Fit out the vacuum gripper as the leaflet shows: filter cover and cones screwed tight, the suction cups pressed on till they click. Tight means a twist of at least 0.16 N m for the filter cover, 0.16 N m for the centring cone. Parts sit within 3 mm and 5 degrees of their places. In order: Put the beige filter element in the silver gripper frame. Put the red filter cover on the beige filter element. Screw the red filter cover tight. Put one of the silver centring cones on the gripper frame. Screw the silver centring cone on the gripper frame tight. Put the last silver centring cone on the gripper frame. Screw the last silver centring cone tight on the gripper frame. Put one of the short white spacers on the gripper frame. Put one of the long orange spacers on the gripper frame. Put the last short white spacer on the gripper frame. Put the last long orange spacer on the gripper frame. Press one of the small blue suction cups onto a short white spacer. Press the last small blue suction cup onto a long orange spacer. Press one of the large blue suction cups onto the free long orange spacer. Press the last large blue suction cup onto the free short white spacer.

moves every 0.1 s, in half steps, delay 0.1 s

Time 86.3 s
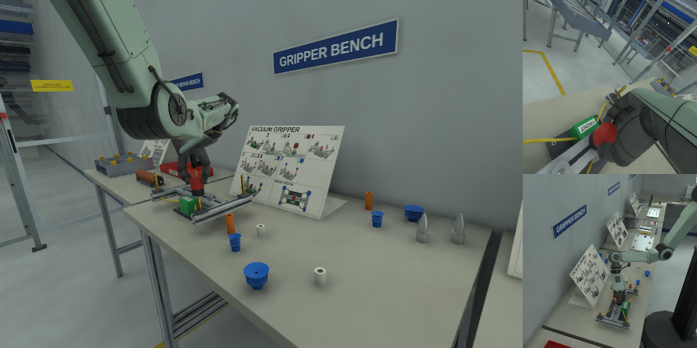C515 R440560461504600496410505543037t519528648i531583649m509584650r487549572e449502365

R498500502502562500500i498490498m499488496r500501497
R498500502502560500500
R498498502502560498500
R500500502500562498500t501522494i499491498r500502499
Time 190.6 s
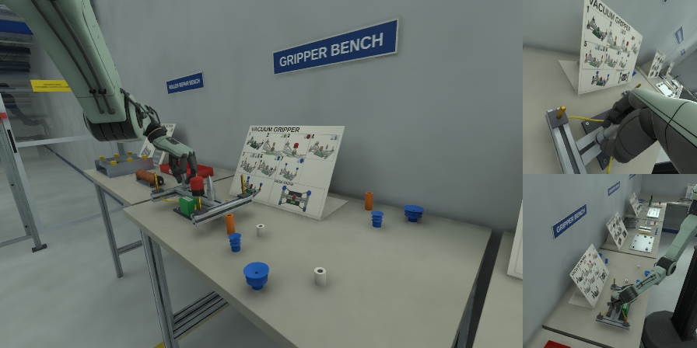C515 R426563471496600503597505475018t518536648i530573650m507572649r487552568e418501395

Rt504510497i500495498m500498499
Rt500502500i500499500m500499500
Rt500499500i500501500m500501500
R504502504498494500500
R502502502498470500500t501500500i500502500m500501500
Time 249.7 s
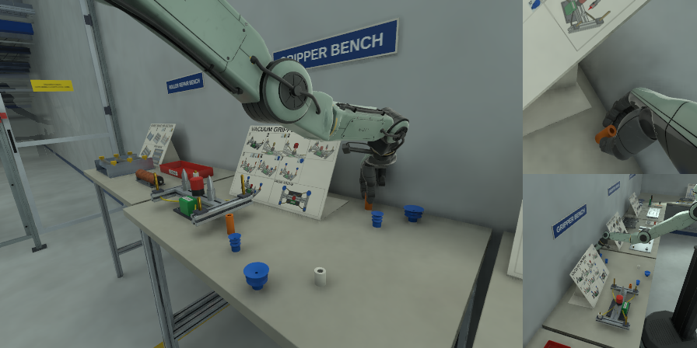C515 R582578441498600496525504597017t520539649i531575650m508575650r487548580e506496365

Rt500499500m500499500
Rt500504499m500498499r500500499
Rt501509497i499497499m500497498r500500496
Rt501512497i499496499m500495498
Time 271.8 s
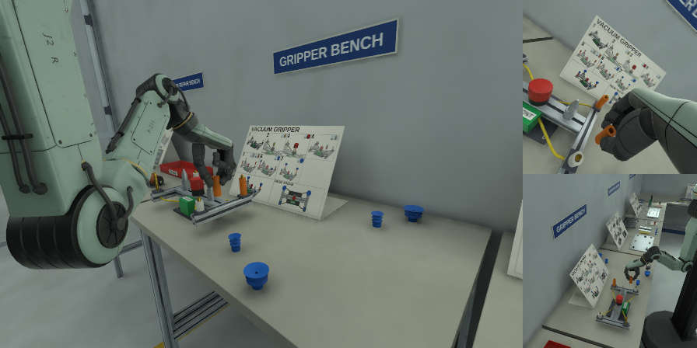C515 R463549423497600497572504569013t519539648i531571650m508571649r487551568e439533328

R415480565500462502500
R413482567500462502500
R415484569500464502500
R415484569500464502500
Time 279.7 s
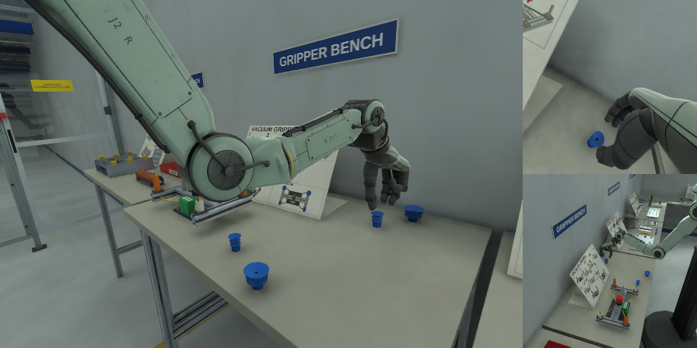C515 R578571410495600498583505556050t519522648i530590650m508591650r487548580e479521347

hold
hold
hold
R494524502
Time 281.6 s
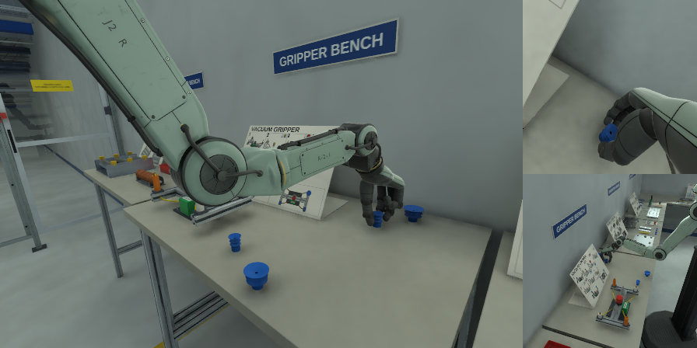C515 R576582411496600498583504556027t519533648i530579650m508580650r487548580e477522347

Rt500499500i500496500m500499500
Rt501507498i500497499m500497498r500500499
Rt502516495i499492498m500492497r500500496
Rt502521493i499491497m500490496
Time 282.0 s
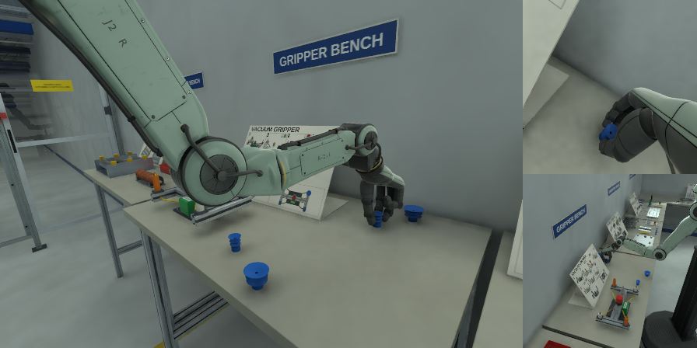C515 R576582411496600498583504556021t519535648i531575650m508577649r487548579e477522347

R500488500t502515495i499493497m500492497r500500496
R500468500t502515496i499492497m499491497r500500497
R498452498r500500497
R498442498r500501497
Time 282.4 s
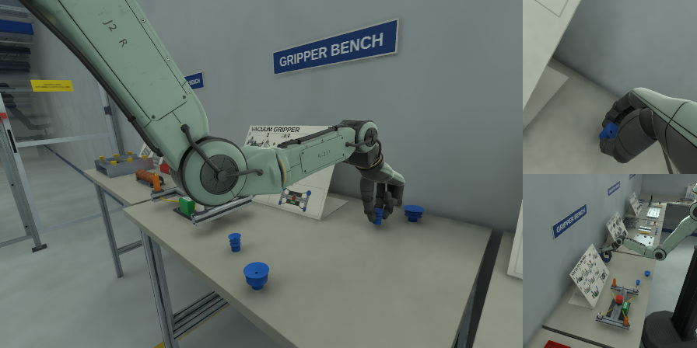C515 R576578411496600499583504556019t520537648i531574649m508576649r487548574e477522347

R500454498t502517495i498492498r500501497
R502478500t502520494i498490497m500490496r500501497
Rt502521493r500501497
R500500500500500502500
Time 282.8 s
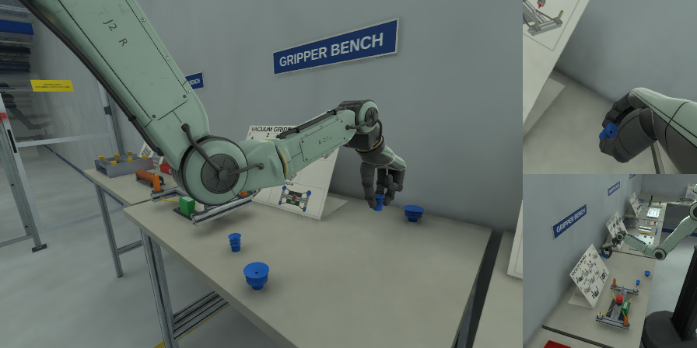C515 R576570411496600499583504556019t520537648i531574649m508576649r487549570e478522347

Rr500501498
hold
hold
R474496502500492500500
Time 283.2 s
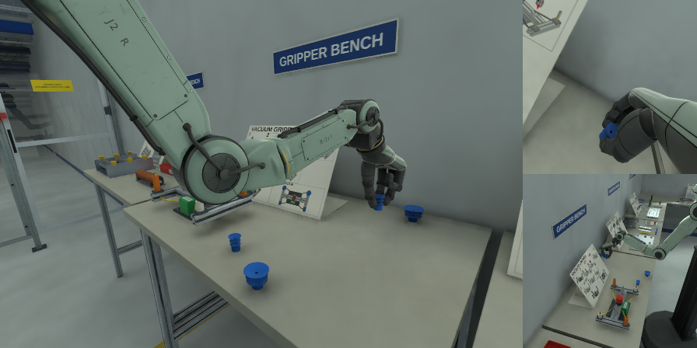C515 R576570411495600499583505556019t520537648i531574650m508576649r487551568e478522347

R444490505500482500500
R422486504500474500500i498489497m500489496r500501500
R408482503500470500500t502522493m500488496
R400480502500468500500i498488496
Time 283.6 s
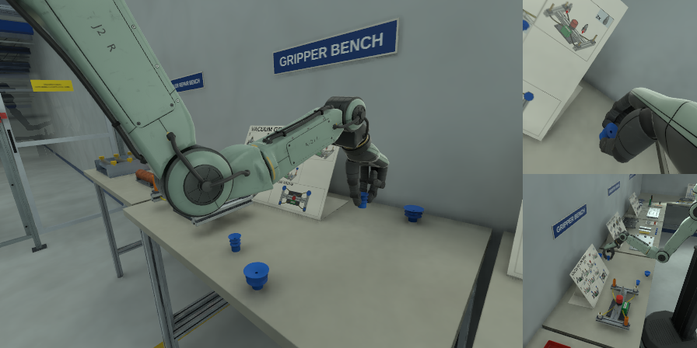C515 R557566412496600498569504572019t520537648i531574650m508576650r487551568e468526343

R396482502498466502500m499488495
R396482504498466502500
R396482506500466502500
R396482506500466502500
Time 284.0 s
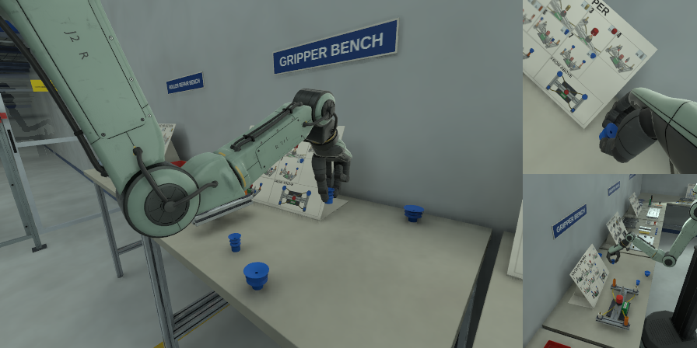C515 R537563414498600497552504586019t520537648i531574650m508575649r487552568e457530337

R396480506500468502500
R398480504498468504500
R398482502498466504500
R398484502500466502500
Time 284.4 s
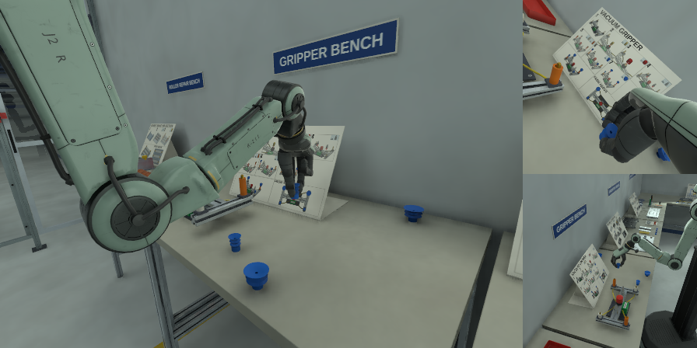C515 R514558416498600496529505596018t520537648i531574650m508575649r487552568e448532332

R398482502500466502500
R400480504500466502500
R400478504500466502500
R402478504498466502500
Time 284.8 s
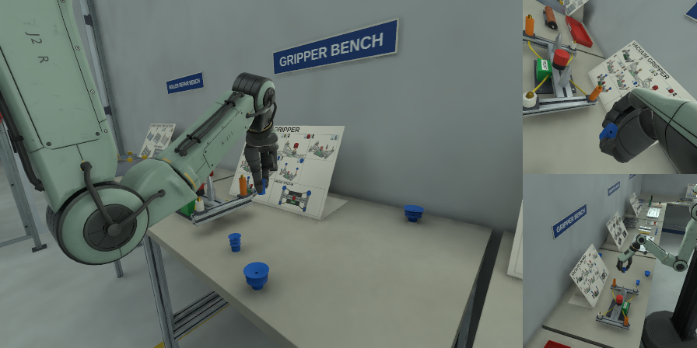C515 R492554417500600496504504600018t520537648i531574650m507575649r487552568e442533328

R402478502498466504500
R400480502500466504500
R398482504500468502500
R398488504500468502500
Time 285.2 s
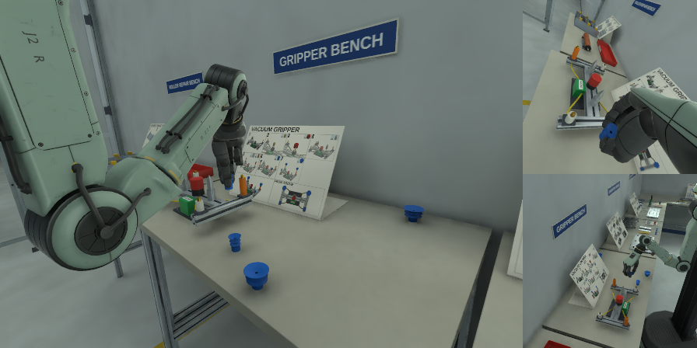C515 R469549418501600495479505598018t520537648i531574650m507575649r487552568e440533325

R406498504500470502500
R432514504500478502500
R460524503500486504500
R482518501
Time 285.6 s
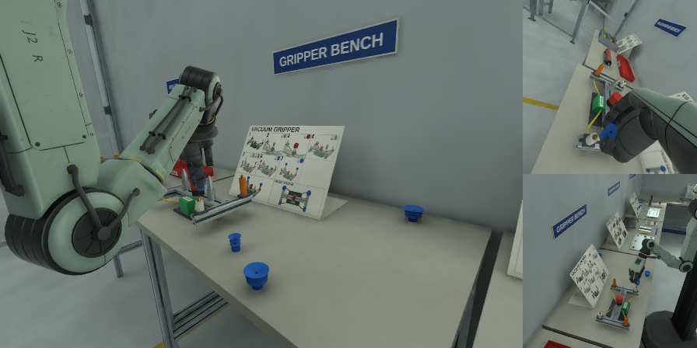C515 R454551419501600495462505592018t520537648i531574650m507575649r487552568e438533322

R494506500500498502500t501523492
hold
hold
R500506502
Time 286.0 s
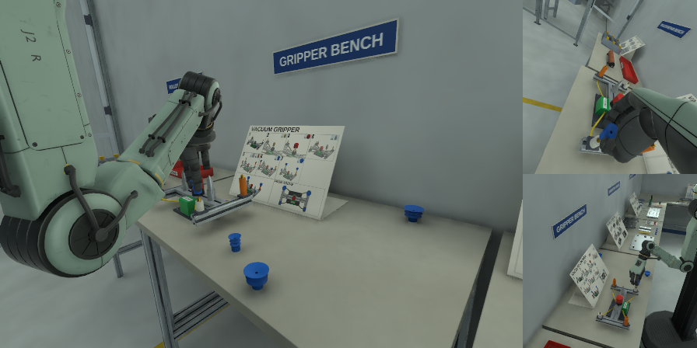C515 R453552420501600495461505592018t519537648i531573650m507575649r487552568e438533322

R500514502
R500516502
R500516500
R500516498
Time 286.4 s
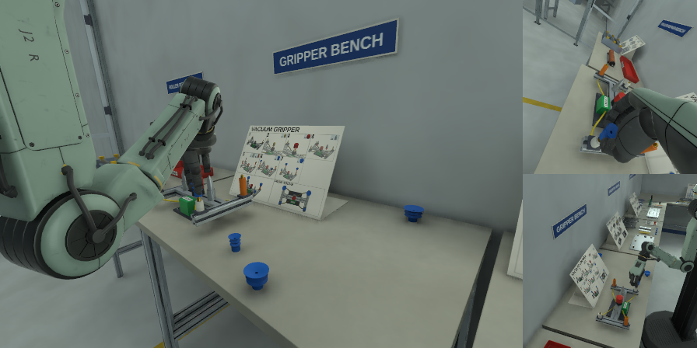C515 R453556420500600495461505592018t519537648i531573650m507575649r487552568e438533321

R498516498
R500516500
R500516500
R500514500
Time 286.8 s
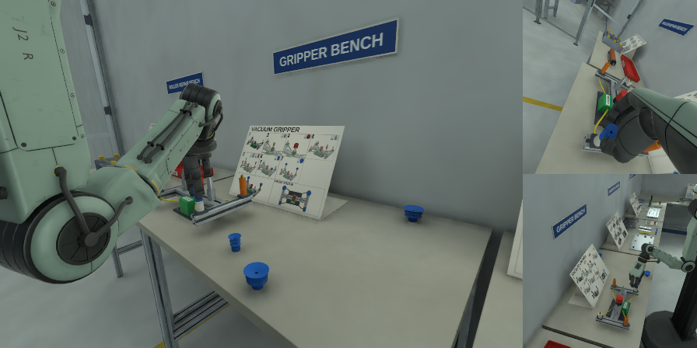C515 R453558420500600495461504592018t519537648i530573649m507575649r487552568e437532319

hold
hold
R500506502
R500500502
R500500502
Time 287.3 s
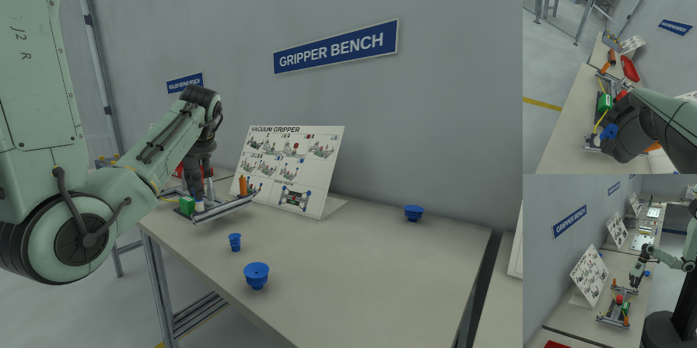C515 R453558420500600495461504592018t519537648i530573649m507575649r487552568e437533319

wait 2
Rt501512497i499495499m500495498
Rt500499500i500499500m500499500
R500500502500502500500i500501500m500501500
hold
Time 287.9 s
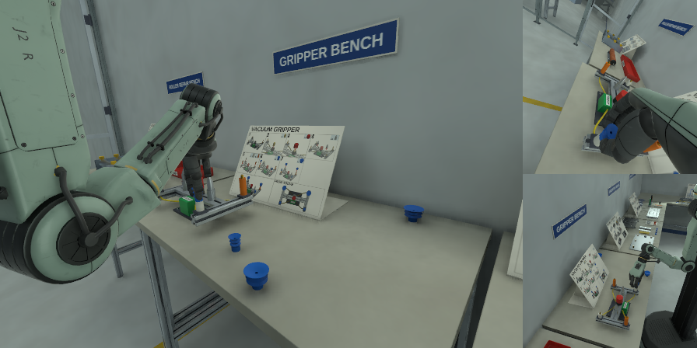C515 R453558420500600495462505592022t519534648i531573649m507575649r487552568e437533319

Rt500501500i500501500m500501500
R500496500t500500499i500501500m500501500
R500474500t500496500i500506500m500505500r500500501
R506452498500498500500t500491500i500512500m500511500r500498505
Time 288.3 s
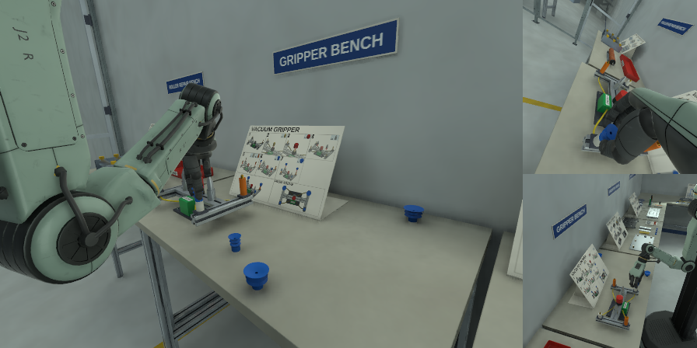C515 R453556420500600495462505592026t519532648i531576649m507578649r487552568e437533320

R528448476500496500500t501487500i500514500m501514500r500499506
R550458452500496500500t501490500i500510500m501510500r500499506
R565480439498496500500t501496500m500504500r500499506
R571506434498496500500r500498505
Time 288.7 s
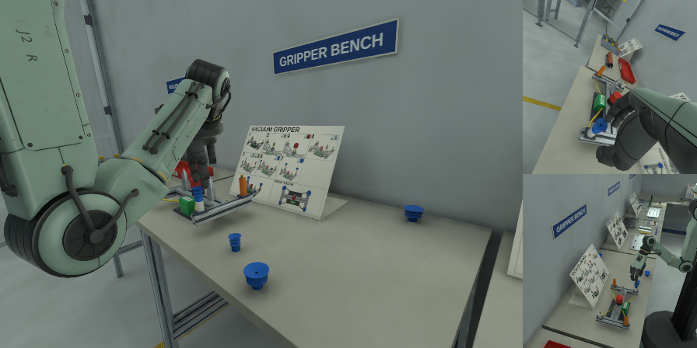C515 R462547411500600496460504591051t519521648i531590649m508591649r487550576e438533322

R569530434498496500500r500499504
R565550437498496498500
R552570448
R539582459496498498500
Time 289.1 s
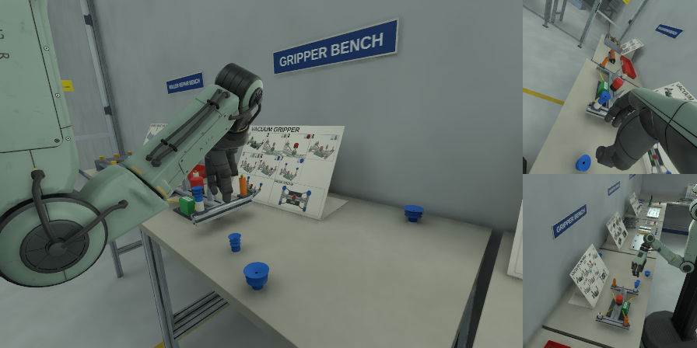C515 R476557398500600496457503590050t520521648i531590649m508591649r487549579e433532319

R522580474
R509568489
R502542496
R502514498500500498500
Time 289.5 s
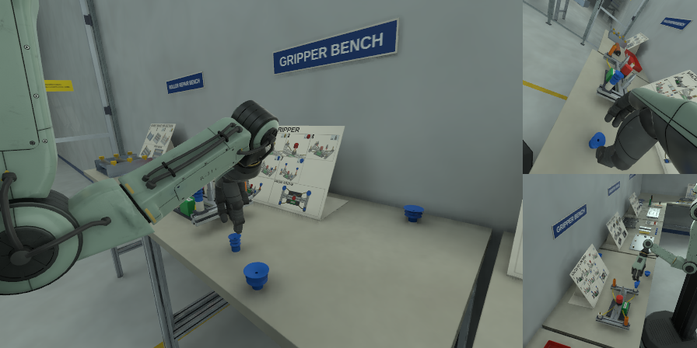C515 R479571394500600495457505590050t520521648i531590649m508591649r487549579e429532317

hold
hold
R500524502
R498546502
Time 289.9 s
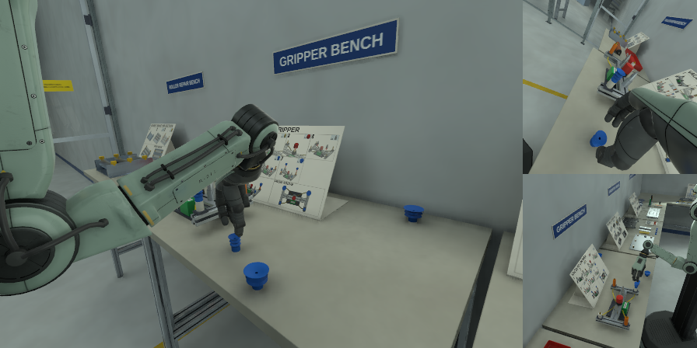C515 R479573394501600495456505590050t520521648i531590649m508591649r487549579e429532316

R498548502
R500540500
R502524500
hold
